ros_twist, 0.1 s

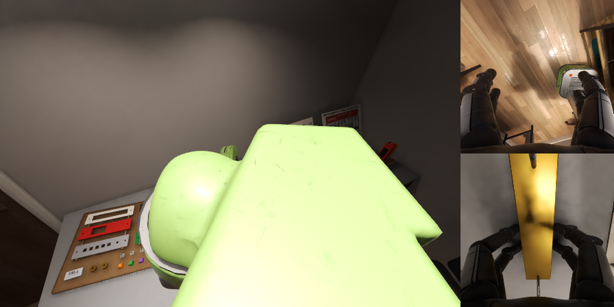R 103 -765 15, 0 0 -100, -29 96 0, 51, tips 18 -35 146, 18 33 146, -18 33 146, -18 -34 147. L 455 545 215, 0 0 -100, 0 -100 0, 126, tips 18 74 147, 18 -74 147, -18 -74 147, -18 74 147. Base. Head -85 40. Camera 40 -86 836, 7 -77 -64, -100 -9 0

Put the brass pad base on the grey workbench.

right_twist: {linear: {x: 0.009, y: -0.004, z: 0.005}, angular: {x: 0.00, y: 0.00, z: 0.00}}
right_gripper: {position: 0.034}
right_thumb: {thumb_x: 0.000, thumb_y: 0.000, thumb_z: 0.000}
right_index: {index_x: 0.000, index_y: 0.000, index_z: 0.000}
right_middle: {middle_x: 0.000, middle_y: 0.000, middle_z: 0.000}
right_ring: {ring_x: 0.000, ring_y: 0.000, ring_z: 0.000}
left_twist: {linear: {x: 0.000, y: 0.000, z: 0.000}, angular: {x: 0.00, y: 0.00, z: 0.00}}
left_gripper: {position: 0.126}
left_thumb: {thumb_x: 0.000, thumb_y: 0.000, thumb_z: 0.000}
left_index: {index_x: 0.000, index_y: 0.000, index_z: 0.000}
left_middle: {middle_x: 0.000, middle_y: 0.000, middle_z: 0.000}
left_ring: {ring_x: 0.000, ring_y: 0.000, ring_z: 0.000}
cmd_vel: {linear: {x: 0.000, y: 0.000}, angular: {z: 0.00}}
head: {pan: 0.00, tilt: 0.00}
